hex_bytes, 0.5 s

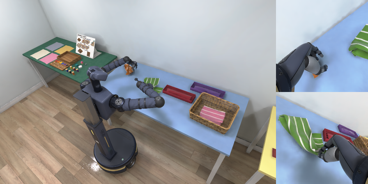R -9 1226 1309, 0 99 17, 83 -9 55, 0, tips 14 39 125, 16 53 126, 7 44 67, -10 42 60, -21 41 54. L -159 1203 1683, 1 100 0, -55 0 -84, 18, tips 15 -24 124, 15 -70 125, 6 -43 74, -10 -40 66, -22 -40 59. Base. Camera 1336, -7 69 72, 99 10 0

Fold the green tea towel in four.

7C772D800812800803FFF80080080080080080080080080080080080080080080084E80E80C7FE7FE7A3CE9800800800800800800800800800800800800800800800800800800
